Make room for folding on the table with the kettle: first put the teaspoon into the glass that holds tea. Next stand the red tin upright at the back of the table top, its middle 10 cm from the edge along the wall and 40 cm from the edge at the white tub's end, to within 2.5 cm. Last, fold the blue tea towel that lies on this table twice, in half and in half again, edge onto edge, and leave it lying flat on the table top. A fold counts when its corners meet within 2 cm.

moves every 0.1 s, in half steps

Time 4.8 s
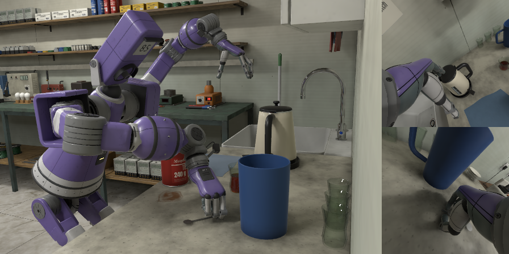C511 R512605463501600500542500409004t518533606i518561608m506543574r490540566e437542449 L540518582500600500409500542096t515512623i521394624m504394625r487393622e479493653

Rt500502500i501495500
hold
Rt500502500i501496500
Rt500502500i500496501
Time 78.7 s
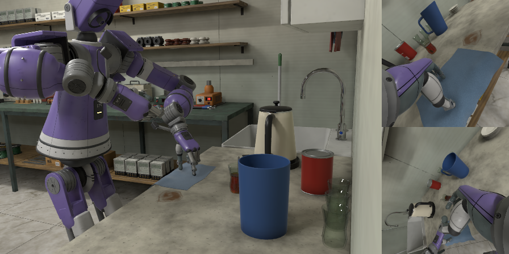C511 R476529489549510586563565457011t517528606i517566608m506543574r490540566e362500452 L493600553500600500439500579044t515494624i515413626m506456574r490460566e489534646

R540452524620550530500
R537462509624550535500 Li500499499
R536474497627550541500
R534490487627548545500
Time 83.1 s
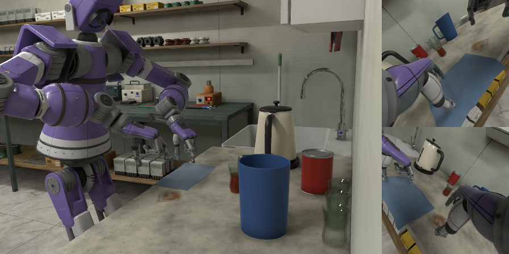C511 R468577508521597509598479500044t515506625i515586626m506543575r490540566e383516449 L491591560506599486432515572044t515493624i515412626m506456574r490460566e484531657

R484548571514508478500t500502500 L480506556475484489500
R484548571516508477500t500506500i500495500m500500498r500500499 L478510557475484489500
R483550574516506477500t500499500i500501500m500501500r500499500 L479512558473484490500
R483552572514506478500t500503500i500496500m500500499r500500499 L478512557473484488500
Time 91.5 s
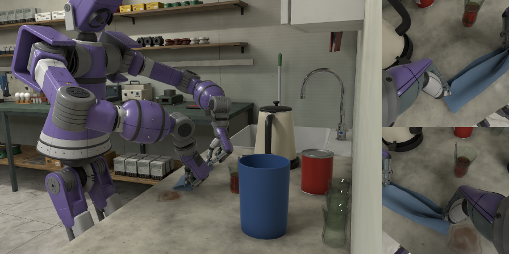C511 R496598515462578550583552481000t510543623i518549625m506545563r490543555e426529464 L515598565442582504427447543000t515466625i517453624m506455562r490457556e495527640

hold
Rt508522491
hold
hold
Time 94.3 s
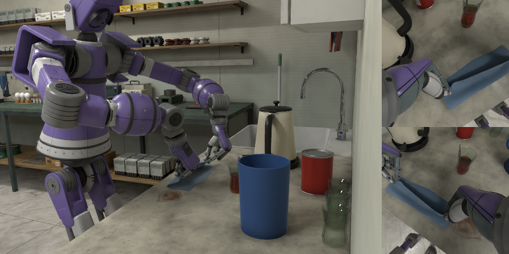C511 R488592518462578550583553481000t509544623i517550625m506545563r490543555e422526460 L514596566442582504427447543000t515466625i517453624m506455562r490457556e495526642

R510508493 L507508497
hold
hold
hold
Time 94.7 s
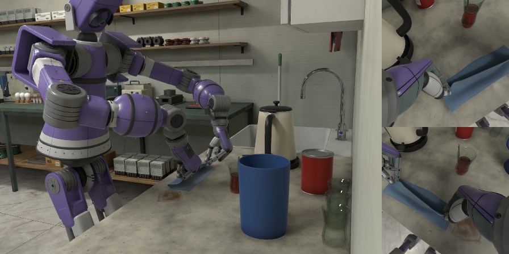C511 R489592518462578550583552481000t509544623i517550625m506545563r490543555e422526461 L515597565442582504427447543000t515466625i517453624m506455562r490457556e495526641

hold
hold
Rt508518493i504481491m500500501r500500501 Lt502477491i503517491m500500501r500500501
Rt507505498i501494497m500499505r500498505 Lt501488496i501503498m500501505r500502504
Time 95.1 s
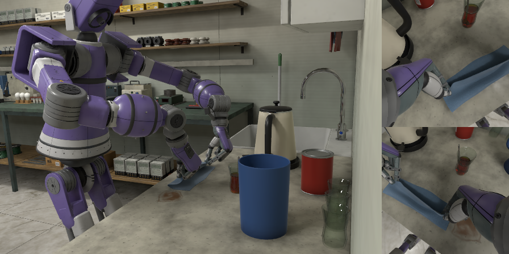C511 R489592518462578550583552481000t509544623i517550625m506545564r490543556e422526461 L515597565443582504427447543000t515466625i518453624m506455563r490457556e495526641

Rt506490500i499510500m500499509r500497507 Lt500501499i498485502m500502510r500503507
Rt506484501i498514500m500501507r500499505 Lt500506499i497482501m500500508r500501505
Rt507484501i498517500m500500506r500500506 Lt500509500i497483500m500500506r500501506
Rt502491501i499510501m500500502r500500504 Lt500506500i499493500
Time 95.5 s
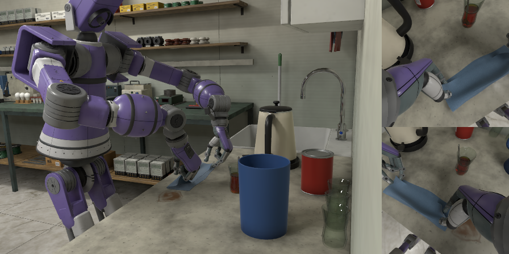C511 R489592518462578550583552481011t515528624i515565625m506544573r490541564e422526461 L515597565443582504427447543011t515471624i515434625m507456573r490460564e495526641

Rt500498500i499503500m500499501
Ri500499500m500499501 Li500501500
hold
hold
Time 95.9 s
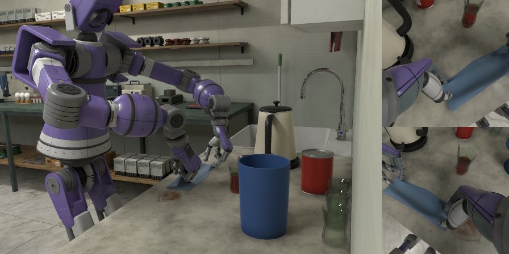C511 R489592518462578550583552481011t515528624i515565625m507543574r490540566e422526461 L515597565443582504427447543011t515472624i515435625m507456574r490460566e495526641

hold
hold
R505502497498500496500 L504500498499500498500
R518506492496500491500 L513498494497500493500
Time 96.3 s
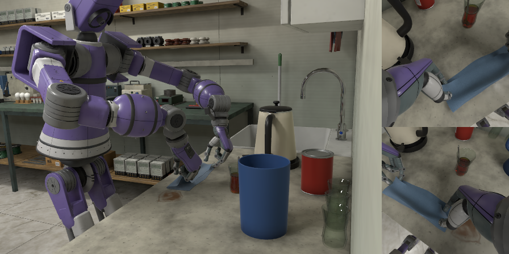C511 R490593517464579549584551480011t515528624i515565625m507543574r490540566e422526461 L516597565443582504427448544011t515472624i515435625m507456574r490460566e495526641

R527508487493500485500 L522492490494500487500
R533506485491500480500 L524486489492500482500
R533498485489500476500e498494496 L517474494490500478500
R526486486487500471500e490490492 L503462501488500475500
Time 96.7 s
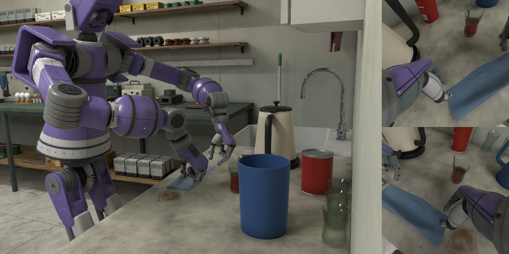C511 R497593514475587543590537478011t515528624i515565625m507543574r490540566e423527461 L520593563455589499421461546011t515472624i515435625m507456574r490460566e495525643

R513466490485500467500 L496452506487500473500
R493446494485500467500 L492452506488500475500
R483444497489500472500 L492464506491500480500
R486452498493500479500 L495472503493500485500
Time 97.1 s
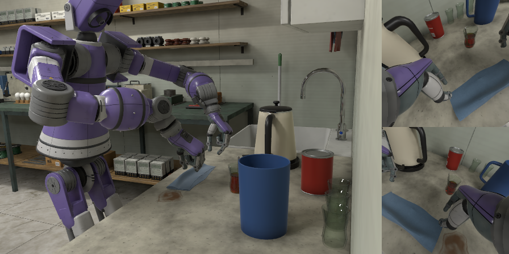C511 R497583512495594535596514475011t515528624i515565625m507543574r490540566e416524457 L519585564471595491415479549011t515472624i515435625m507456574r490460566e492522651

R491472500495500489500 L496484502496500491500
hold
R500498500
hold
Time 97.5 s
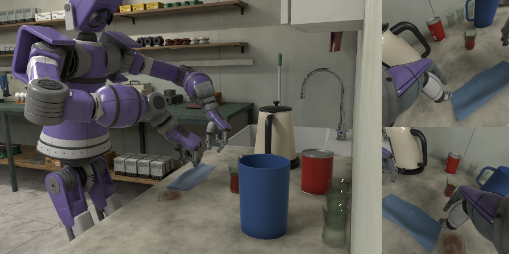C511 R496581512498594533596510475011t515528624i515565625m507543574r490540566e414523456 L519583564474596490415482549011t515472624i515435625m507456574r490460566e491521653

hold
R490490489493498499500 Lt500506500i500494500
R481476478486496498500 Lt500512500i500488500
R468462464477494498500 Lt500516500i500484500
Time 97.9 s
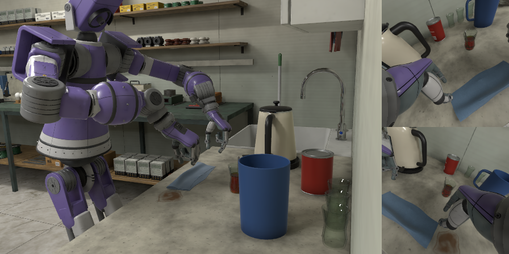C511 R493578509499596526597508476011t515528624i515565625m507543574r490540566e412521455 L519583564473596490415481549024t515480624i515426625m507456574r490460566e491521653

R458452453471490498500 L500498500499502498500t500516500i500484500
R453448442470490496500e453452475 L496500495499508498500
R449450433472492497500 L491500491500514496500
R446456426478494499500 L486500484499522494500
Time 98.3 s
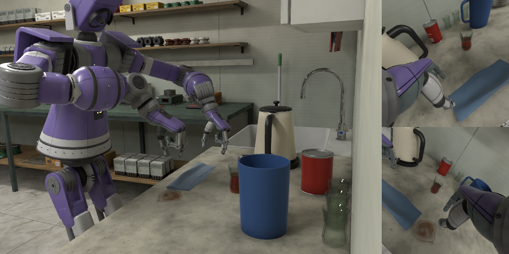C511 R483567495500600505598501481011t515528624i515565625m507543574r490540566e402512450 L518583563475596492418484555043t515493624i515413625m507456574r490460566e491521653

R445462420485496500500 L482500480500528491500
R447468414492500502500 L478500477499534489500e507496492
R447472410 L478500477499536487500
R448476412500502500500 L478500477498534490500
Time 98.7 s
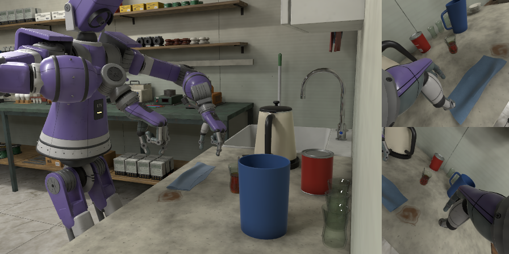C511 R472561477500600500598500482011t515528624i515565625m507543574r490540566e383506448 L514584558481598496433490574044t515494624i515413625m507456574r490460566e492521651

R450476411500504500500 L478500477498534490500
R450476411 L478498477498534490500
R451476413500502500500 L478500477498534490500
R450476415500502500500 L478500477499534489500
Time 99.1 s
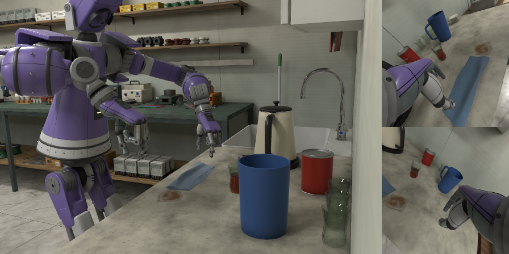C511 R461556458500600500598500480011t515528624i515565625m507543574r490540566e365500450 L509583554488599499453495588044t515494624i515413625m507456574r490460566e493521649

R453478423500504500500 L479500479499534489500
R464482437 L479500479498534490500
R476490458 L481500478498534490500
R487496477 L481502478500534491500
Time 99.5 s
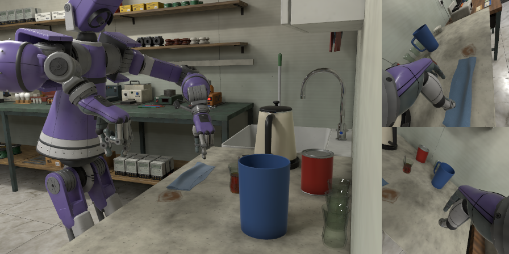C511 R454553447500600500598500478011t515528624i515565625m507543574r490540566e356498454 L505583549496600500476499597044t515494624i515413625m507456574r490460566e495522646

L482504480500534491500
L483510482499536494500e510494480
L485514483498536496500
L489520485499536498500
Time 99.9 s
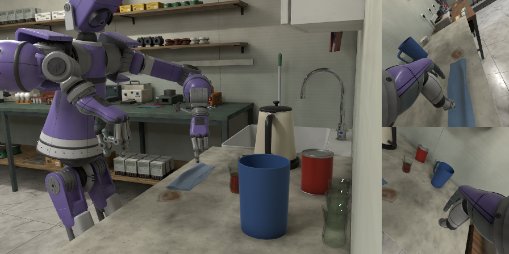C511 R454552446500600500598500478011t515528624i515565625m507543574r490540566e356497454 L502586545500600500502500600044t515494624i515413625m507456574r490460566e497521642

L490526487500536500500
L490526487500534500500
L490524489500532500500
L492518493500526500500
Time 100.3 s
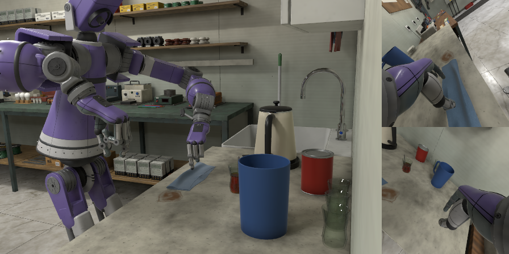C511 R454553446500600500598500478011t515528624i515565625m507543574r490540566e356498454 L500591543500600500526500597044t515494624i515413625m507456574r490460566e498523636

L496512495498518501500
L498506496498510501500
L500502500500502500500
hold
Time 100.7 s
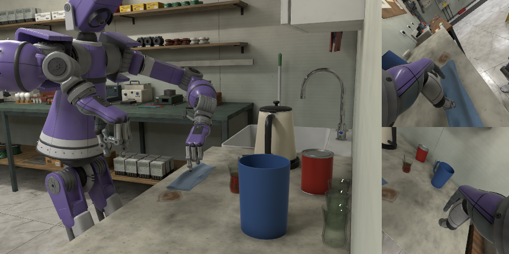C511 R454553446500600500598500478011t515528624i515565625m507543574r490540566e356498454 L500592542500600500531500595044t515494624i515413625m507456574r490460566e498525634

L500500500
L500502500
L500510500
L500520500
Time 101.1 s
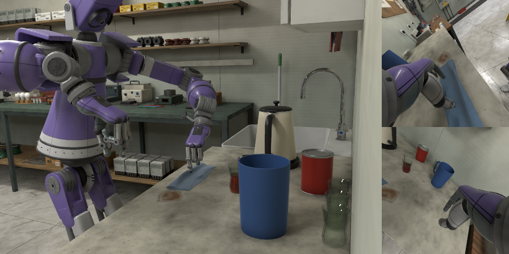C511 R454553446500600500598500478011t515528624i515565625m507543574r490540566e356498454 L500593542500600500531500595044t515494624i515413625m507456574r490460566e498525634

L497526499
L497526499502500499500
L497526499
L500522500
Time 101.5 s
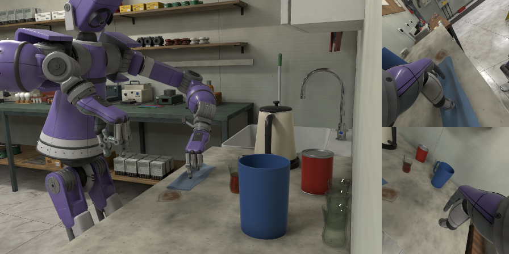C511 R454553446500600500598500478011t515528624i515565625m507543574r490540566e356498454 L499599542500600501531499595044t515494624i515413625m507456574r490460566e497527633

L500514500
Le503496497
hold
hold
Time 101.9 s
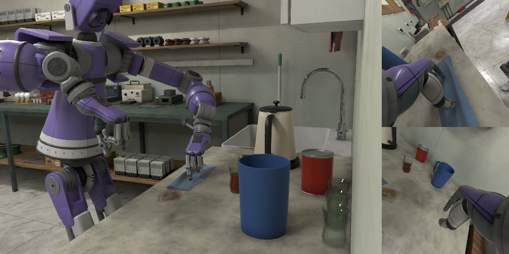C511 R454553446500600500598500478011t515528624i515565625m507543574r490540566e356498454 L499600542500600500531500595044t515494624i515413625m507456574r490460566e498528633

hold
L500502500
L500504500500498500500
L503504501500490500500
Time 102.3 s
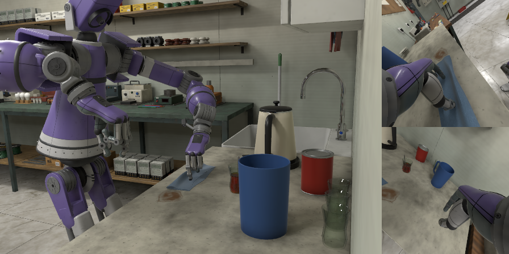C511 R454553447500600500598500478011t515528624i515565625m507543574r490540566e356498454 L499600542500600500530500595044t515494624i515413625m507456574r490460566e498528633

L503504503500482500500
L503504505501474502500
L503504505503468501500
L503504505502464499500
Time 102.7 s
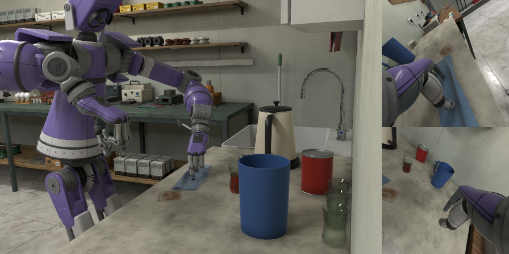C511 R454553447500600500598500478011t515528624i515565625m507543574r490540566e356498454 L500600543500600501511500599044t515494624i515412625m507456574r490460566e497528635

L503504505500460500500
L503504507500458500500
L503504507500458500500
L503504507502460499500t501500501i499501501
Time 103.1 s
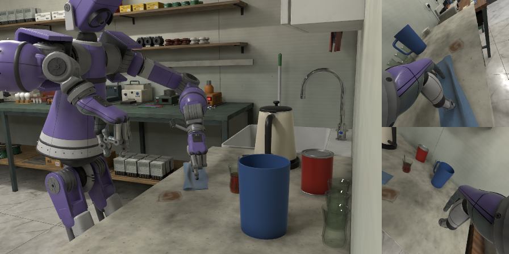C511 R454553447500600500598500478011t515528624i515565625m507543574r490540566e356498454 L500600544499600500483500598044t514494624i515412625m507456574r490460566e494531639

L505504506502460499500
L505504506502458499500
L503506507500458500500
L503506507500458500500t501491500i501508500m500500498r500499499
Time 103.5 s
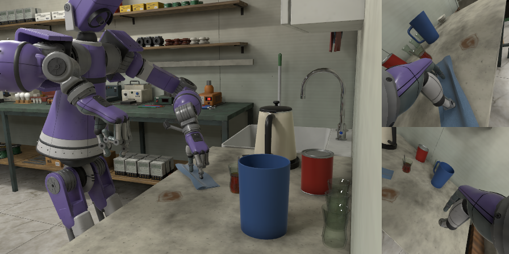C511 R454553446500600500598500478011t515528624i515565625m507543574r490540566e356498454 L501600545500600499455500589044t515493625i514412626m507456574r490460566e490536641

L503504507502460499500t501482498i502517499m500500497r500500497
L503506505502460499500t502479498i502519499m500500497r500500497
L503506505500460500500t501481497i501518497m500500497r500500497
L503504507500460500500m500500497r500500497
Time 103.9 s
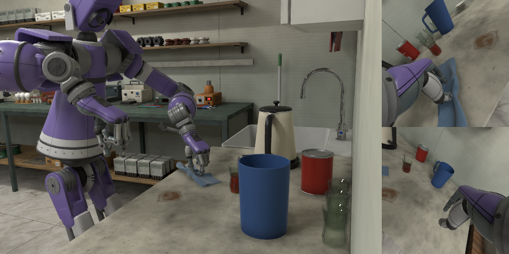C511 R454553446500600500598500478011t515528624i515565625m507543574r490540566e356498454 L502600546500600499432500573011t516471623i516433624m507456570r490460562e487542640

L503504507502460499500t500495499i500505499m500500497r500500497
L503502505502458499500t500500501i500500501m500500497r500500497
L503504505500460500500t499502501i499498501m500500497r500499498
L503504505500462500500
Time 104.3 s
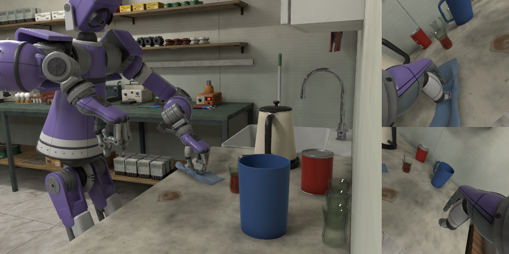C511 R454553446500600500598500478011t515528624i515565625m507543574r490540566e356498454 L502600547500600499414500551009t515470623i516436624m507456566r490459558e484547636

L503504505500466500500t500501501i499498501m500500501r500499501
L502506504503472501500t500501501m500500503r500500502
L502506504503478501500t500501501i500498501m500500504r500500503
L502506504502486499500m500500503r500500503
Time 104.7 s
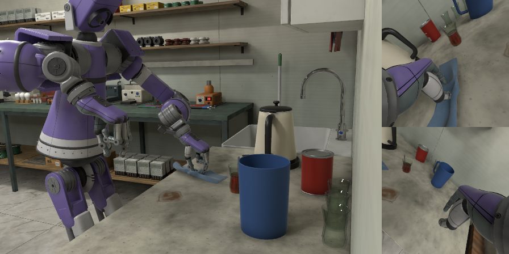C511 R454553446500600500598500478011t515528624i515565625m507543574r490540566e356498454 L503600547500600499406500534010t515471624i516435625m507456569r490459561e483551633

Lm500500503r500500503
hold
L501506502501500502500m500500502r500501502
hold
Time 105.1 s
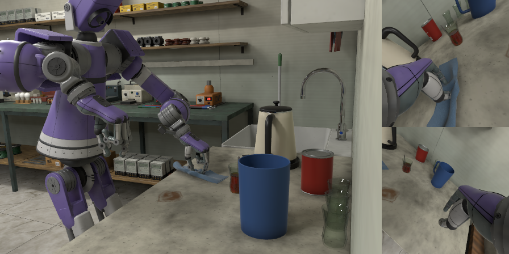C511 R454553447500600500598500478011t515528624i515565625m507543574r490540566e356498454 L503600547500600499406500533010t515471624i516434625m507457571r490459564e482551632

hold
L500502500t500501500m500500501
L501504502t500507501i499493501r500500501
Lt500518501i499483501m499500502
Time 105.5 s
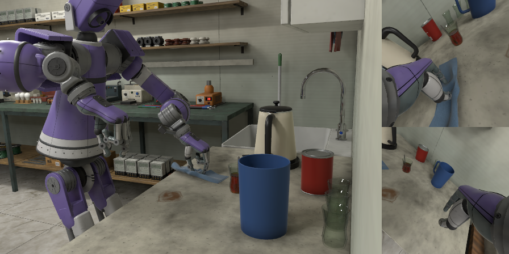C511 R454553446500600500598500478011t515528624i515565625m507543574r490540566e356498454 L503600547500600500406500533012t515472624i516433625m507457572r490460564e482551632

Lt500523500i499477500r500500502
Lt501521500i500480500r500500501
Lt501516499i500485499
Lt500511498i500489499
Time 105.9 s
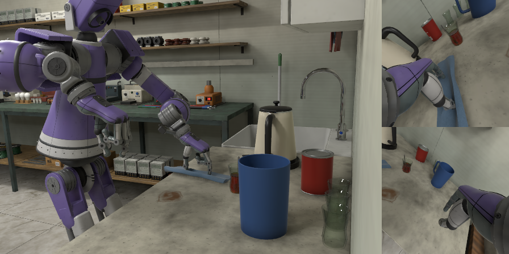C511 R454553447500600500598500478011t515528624i515565625m507543574r490540566e356498454 L503600548500600500406500533049t515498625i515410625m506457574r490460566e482551632

hold
L500504500t500504499
Lt500495501i500506501
Lt501485501i501515501m501500498r500500498
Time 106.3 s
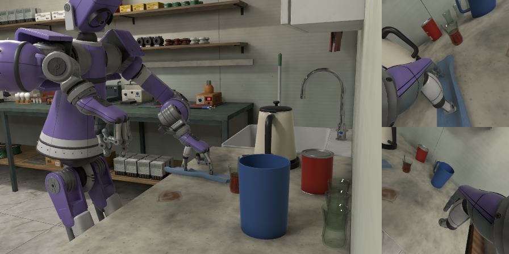C511 R454552447500600500598500478011t515528624i515565625m507543574r490540566e356498454 L503600548500600500406500533053t515500624i515407625m506457574r490460566e482551632

Lt501477501i501523501m501500497r500500497
Lt501479499i502522499m500500497r500500497
Lm500500497r500500497
Lt500491498i500510498m500500497r500500497
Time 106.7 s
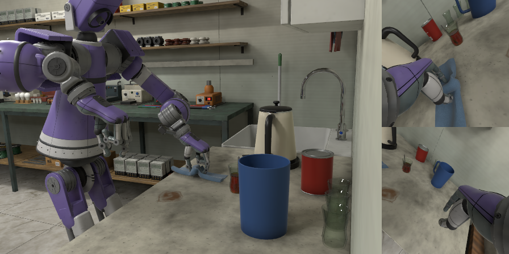C511 R454553446500600500598500478011t515528624i515565625m507543574r490540566e356498454 L503600547500600500406500533020t516478624i516429625m506457570r490460562e482551632

Lt499496500i499504500m500500497r500500497
Lt499499500i499501500m500500497r500500497
Lt500500501r500499498
L499502503m500499499r500499500
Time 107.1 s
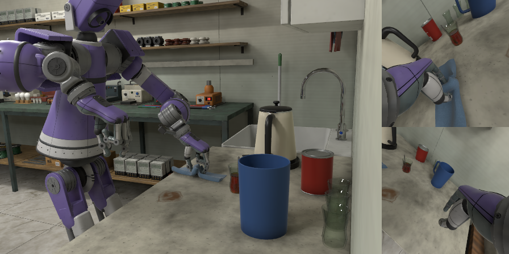C511 R454553446500600500598500478011t515528624i515565625m507543574r490540566e356498454 L503600547500600500406500533015t515475624i515432624m506456566r490459558e482551632

L499490503t500504501i500496501m500500502r500499502
L500476500t500511501i500489501m500500505r500500505
L504464498t500515501i500485501m500500507r500501506
L506462495t500512500r500501505
